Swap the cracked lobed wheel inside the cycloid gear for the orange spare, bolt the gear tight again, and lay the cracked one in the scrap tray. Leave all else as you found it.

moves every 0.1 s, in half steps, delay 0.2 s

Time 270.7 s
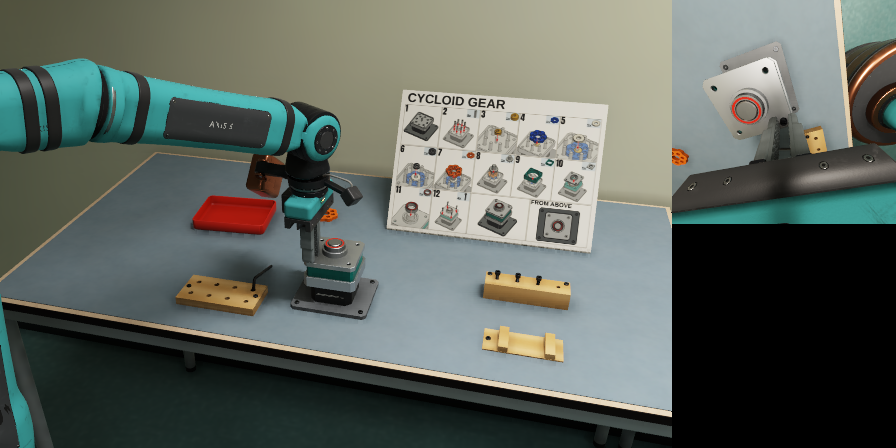C530 R488663510500600500458499409014

R499498497501632498500
R498496499501632498500
R498496499501632498500
R498496499501632498500
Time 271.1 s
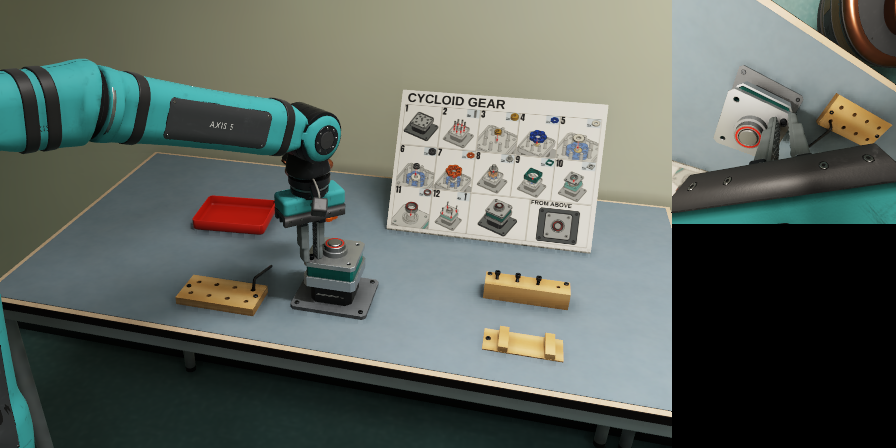C530 R488663509500600500406500465014

R496498498500632500500
R496498498500632500500
R498498499500632500500
R499496497501632498500
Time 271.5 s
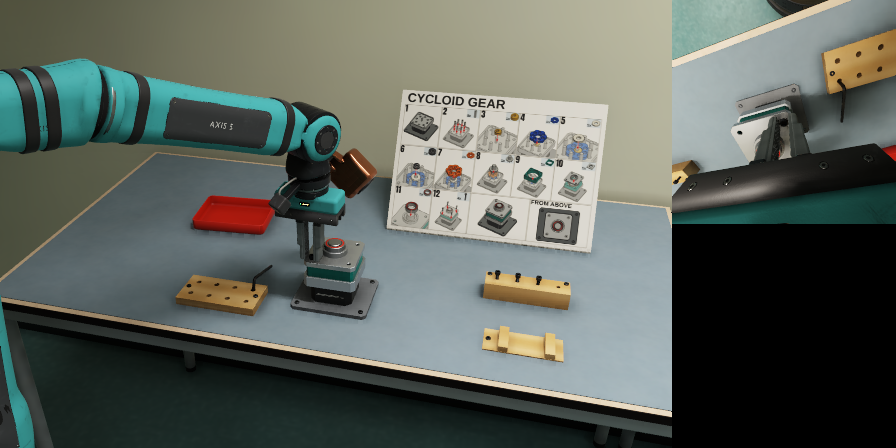C530 R488663510500600500409500541014

R498498499501632498500
R498498499500632500500
R498498499500632500500
R498496499498632499500
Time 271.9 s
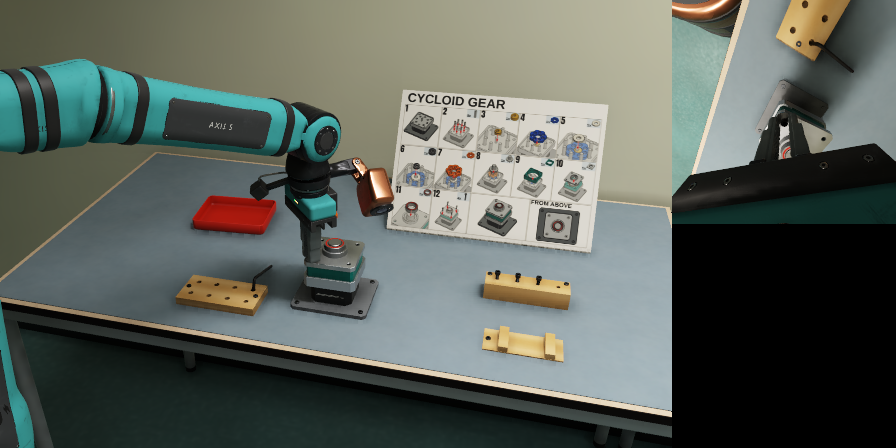C530 R488663510500600501464499593014

R498496499498632499500
R496496498500632500500
R498498499500632500500
R498498499500632500500
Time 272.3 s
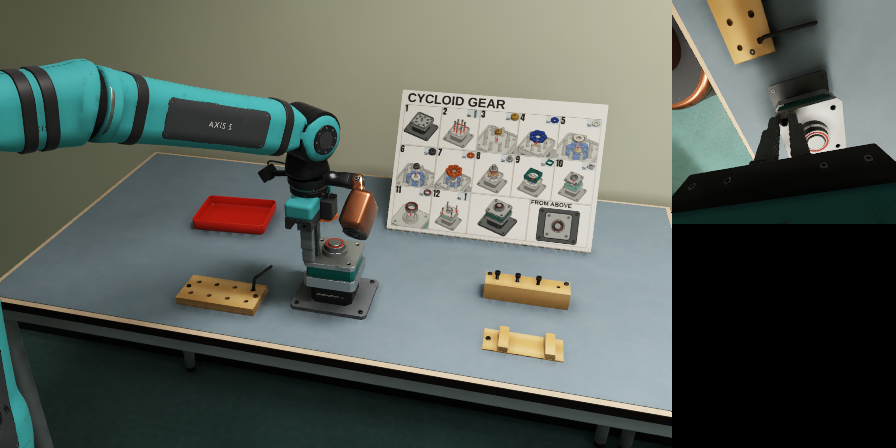C530 R488663510500600500540500592014

R498498499499632502500
R498498499499632502500
R498496499500632500500
R498496499500632500500
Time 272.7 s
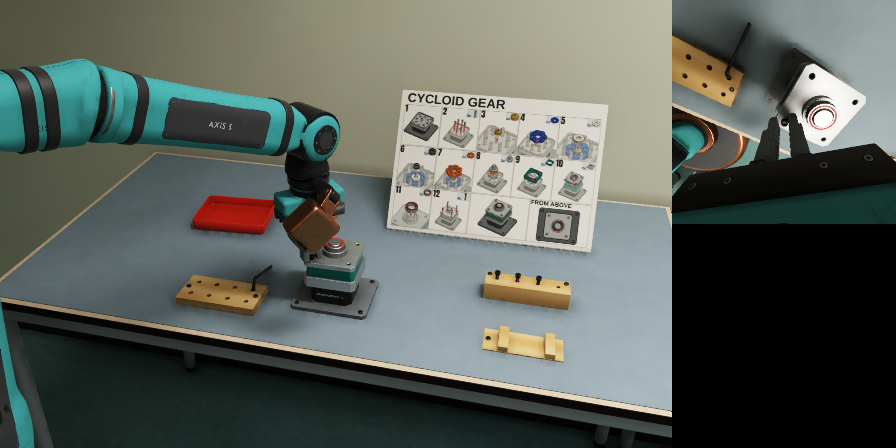C530 R488663510500600500593500537014

R498496499500632500500
R497498497502610501500
R499496497500568500500
hold
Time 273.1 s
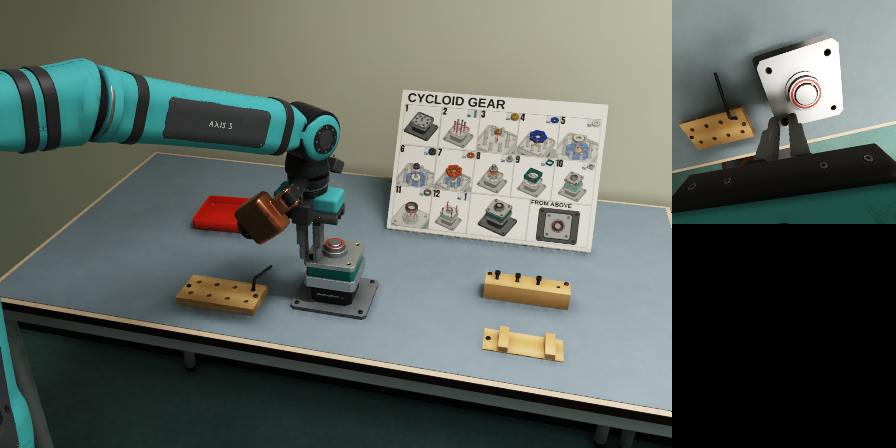C530 R488663510500600500592500462014

hold
hold
hold
R497498497502500501486
hold
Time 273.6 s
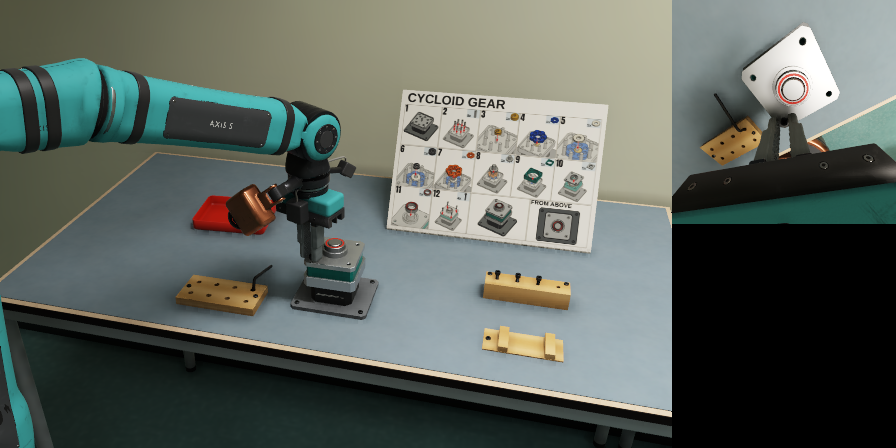C530 R488662510500600499582500443014

hold
hold
R498498499500476500500
R498498499500436500500
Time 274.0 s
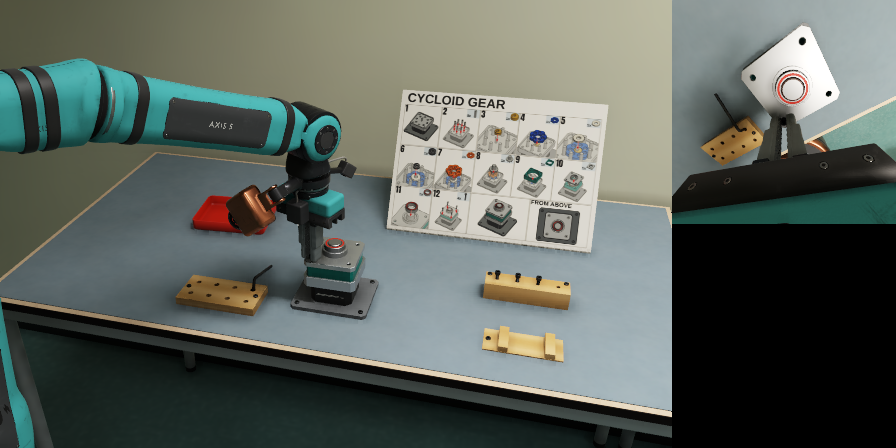C530 R488662509500600500582500443009

R498496499500398500500
R498496499500376500500
R498496499500370500500
R496496498501368498500
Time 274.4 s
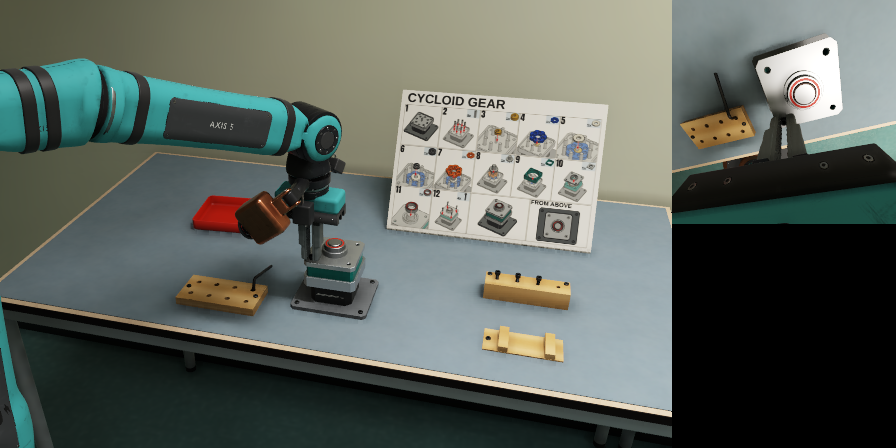C530 R488662509499600500598501479009

R496496498501368498500
R496496498501368498500
R496496498500368500500
R496496498500368500500
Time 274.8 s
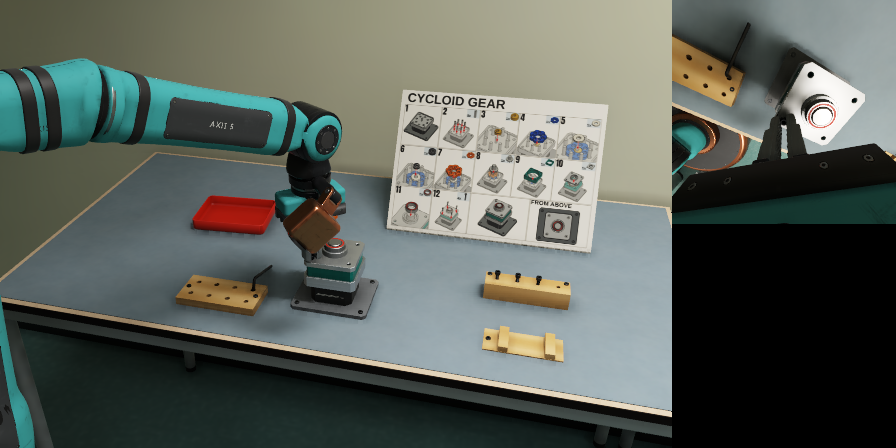C530 R488662510500600500585500553009

R496496498500368500500
R496496498501368498500
R496498498500368500500
R496498498500368500500
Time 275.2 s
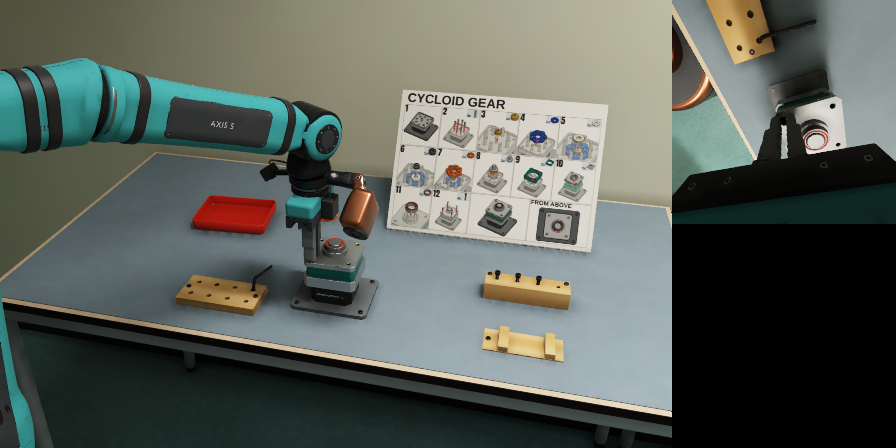C530 R488662510500600500523500597009

R496498498500368500500
R496498498502368501500
R496498498502368501500
R496498498502368501500
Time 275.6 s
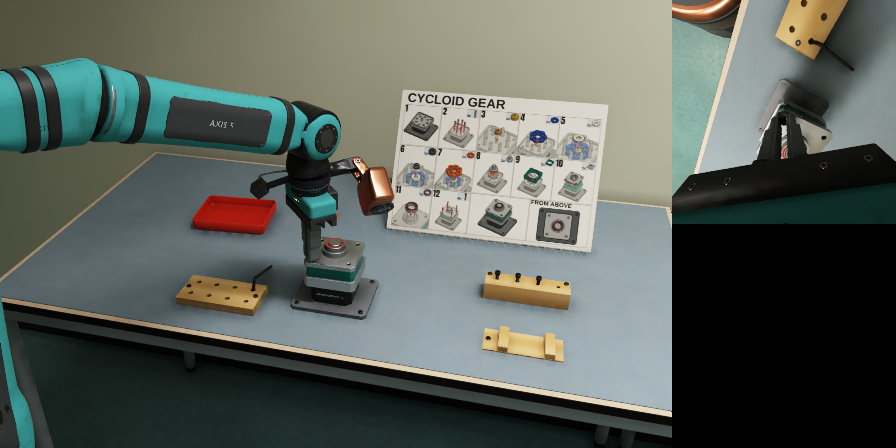C530 R488662510500600500448501585009

R496498498500368500500
R496498498500368500500
R496498498499368502500
R496498498499366502500
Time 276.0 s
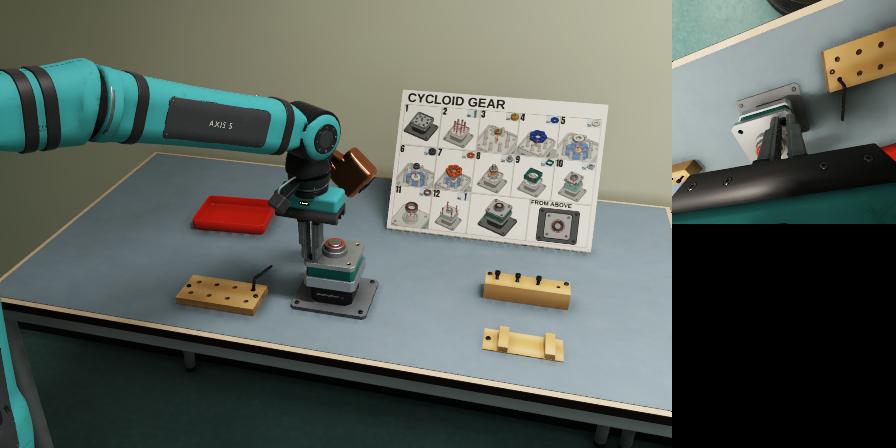C530 R488662510501600500403501524009

R496498498499366502500
R496498498499368502500
R496498498499368502500
R496498498499368502500
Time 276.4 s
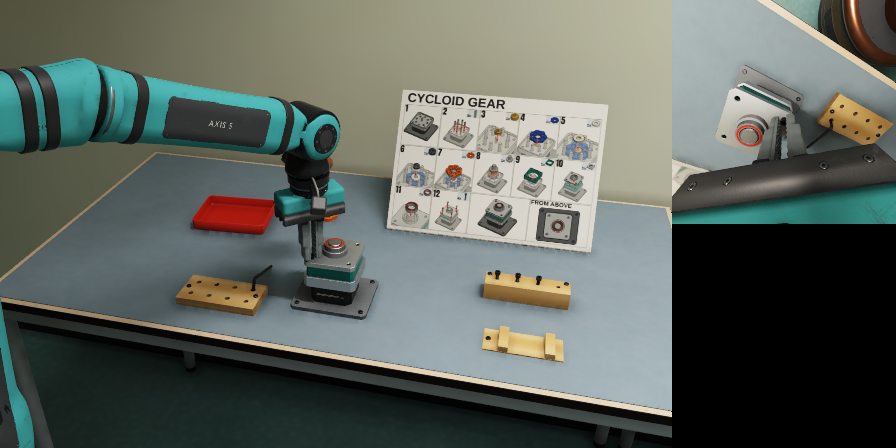C530 R488662510501600500415500448009

R496498498499368502500
R496498498499368502500
R496498498499368502500
R498500499500368500500
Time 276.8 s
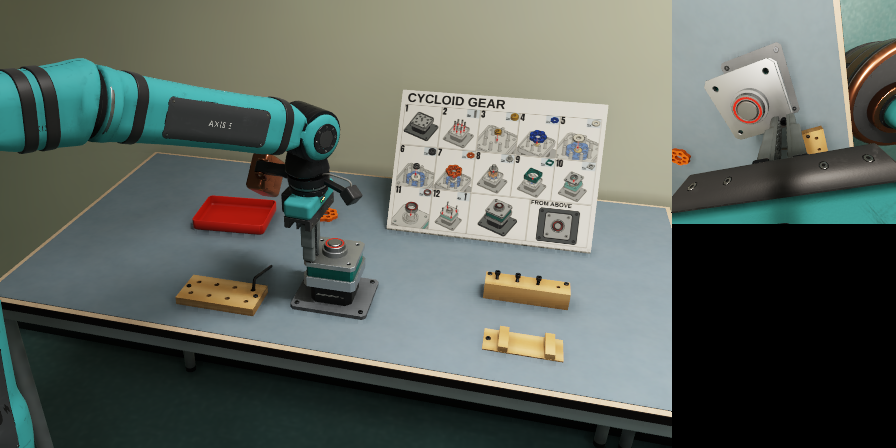C530 R488662510500600500476500403009

R498500499500392500500
R498500499500432500500
hold
hold
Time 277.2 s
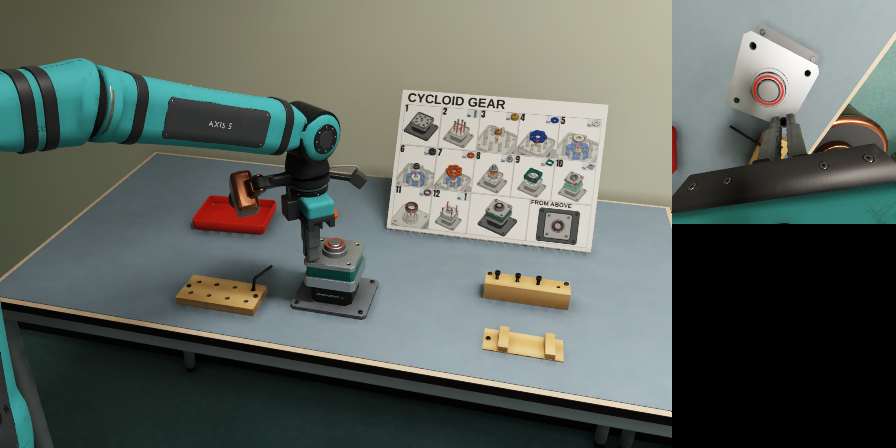C530 R488662509500600500545500411009

hold
hold
R498500499500502500515
R498500499500502500505
hold
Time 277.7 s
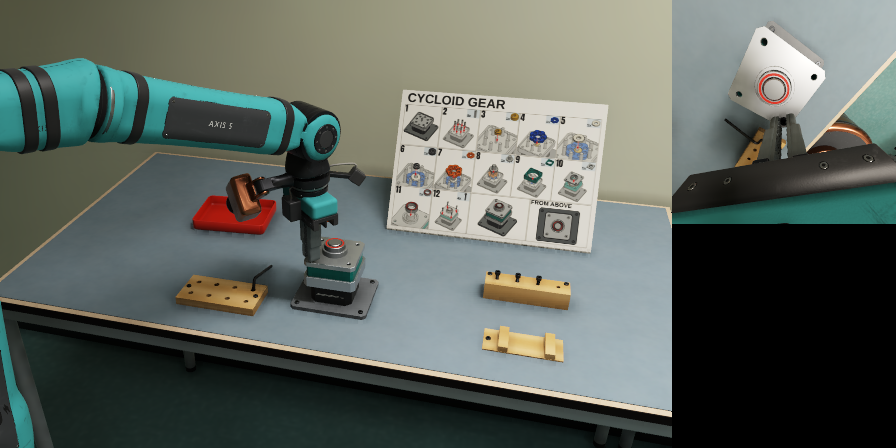C530 R488662509500600500552500414009

hold
R496496498500508500500
R496496498500542500500
R498496499500584500500
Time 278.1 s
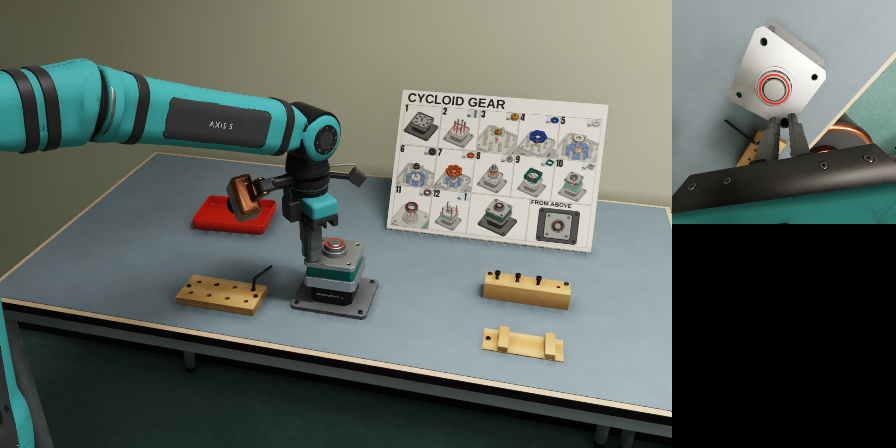C530 R488663510500600500551500414014

R499496497500616500500
R499498497500628500500
R499498497500632500500
R498498499501632498500
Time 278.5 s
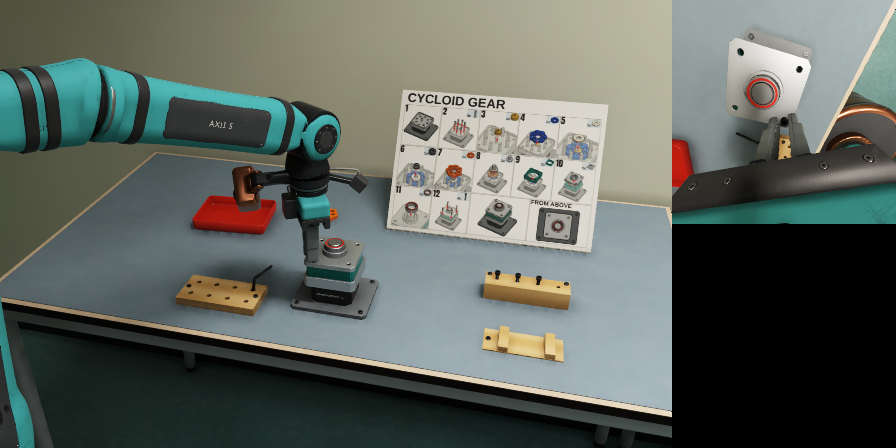C530 R488662510500600499515500401014

R498496499501632498500
R496496498501632498500
R496496498501632498500
R498496499501632498500
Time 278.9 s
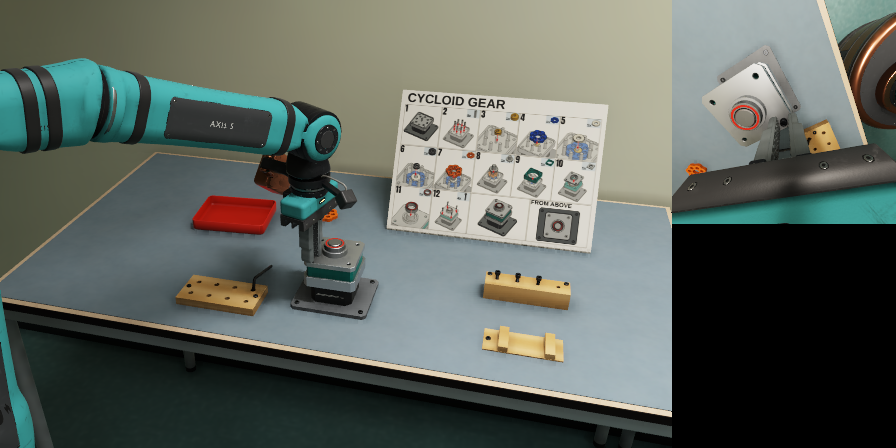C530 R488663509500600499441499419014

R498498499501632498500
R499498497501632498500
R499498497501632498500
R498496499500632500500
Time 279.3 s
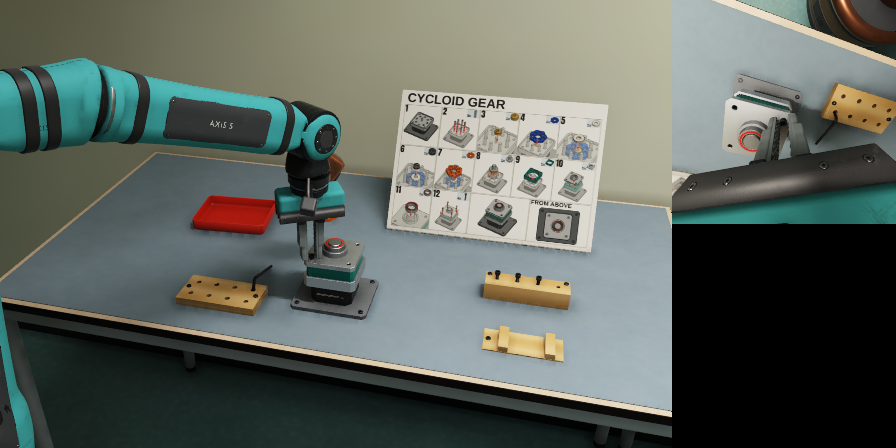C530 R488662510500600500401500484014

R498496499500632500500
R498498499500632500500
R498498499501632498500
R498498499501632498500
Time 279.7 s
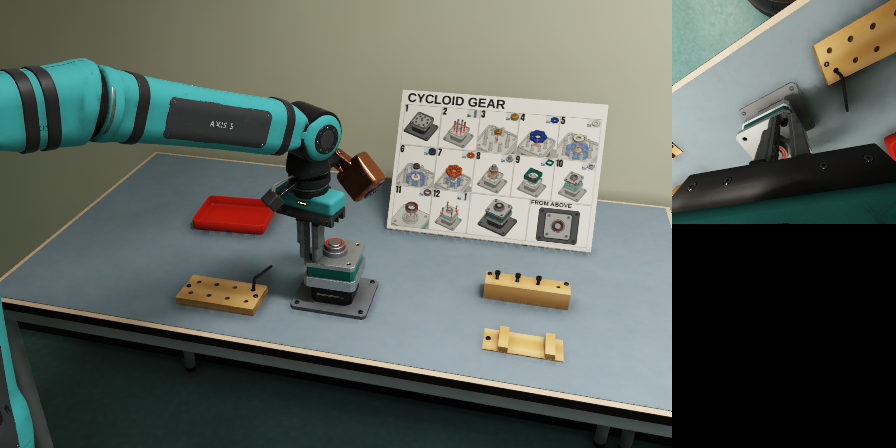C530 R488662510499600500418500558014

R498496499498632499500
R498496499498632499500
R498498499500632500500
R498498499500632500500
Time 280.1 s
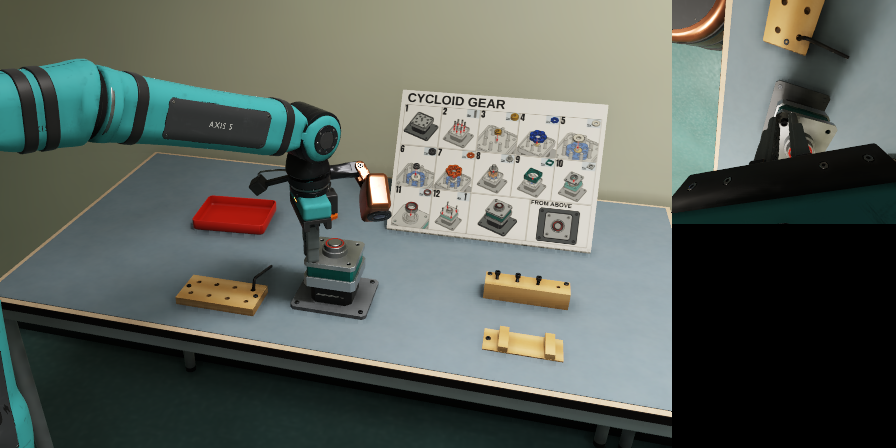C530 R488662510500600500483500598014

R499498497500632500500
R499498497500632500500
R498498499500632500500
R496496498500632500500
